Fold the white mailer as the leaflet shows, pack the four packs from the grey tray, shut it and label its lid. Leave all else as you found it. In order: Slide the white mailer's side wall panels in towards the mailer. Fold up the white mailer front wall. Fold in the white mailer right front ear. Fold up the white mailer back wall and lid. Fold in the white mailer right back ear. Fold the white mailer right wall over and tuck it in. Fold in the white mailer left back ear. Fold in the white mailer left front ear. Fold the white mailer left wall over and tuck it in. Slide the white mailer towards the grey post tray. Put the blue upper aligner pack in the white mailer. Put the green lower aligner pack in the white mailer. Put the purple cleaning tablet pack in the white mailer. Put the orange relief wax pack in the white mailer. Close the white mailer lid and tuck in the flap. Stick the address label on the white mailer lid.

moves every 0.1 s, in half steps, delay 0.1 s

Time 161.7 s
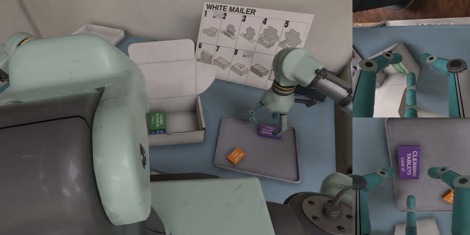C549 R571649373500600500428500431065t500459646i535520646m465520646e616602321 L433622366531595500405531497037t500527647i523487646m477487647e360572321

R494540487t500498501e495536492
R495524489e495524496
Ri502501500
hold
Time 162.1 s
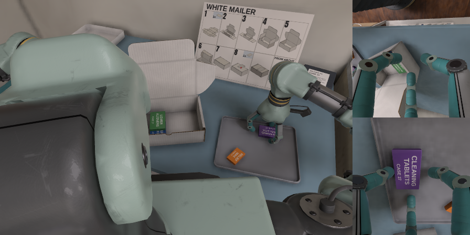C549 R570658372500600500428500430066t500458647i535521647m464521647e616608319 L433622366531595500405531497037t500527647i523487646m477487647e360572321

Rt500505500i496497500m504498500
Rt500513500i489494500m511494500
Rt500513500i489494500m511494500
Rt500512500i489494500m511494500
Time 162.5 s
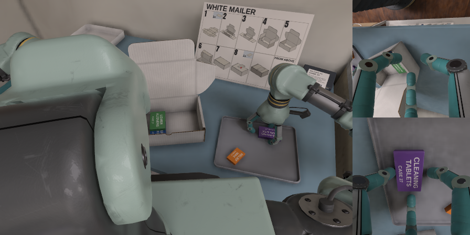C549 R570658372500600500428500430052t500466647i530517647m471517647e616608319 L433622366531595500405531497037t500527647i523487646m477487647e360572321

Rt500503498i496496498m503498498
Rt500508496i488491494m508495495
Rt500512494i484488491m513492493
Rt500514495i483487492m514493494
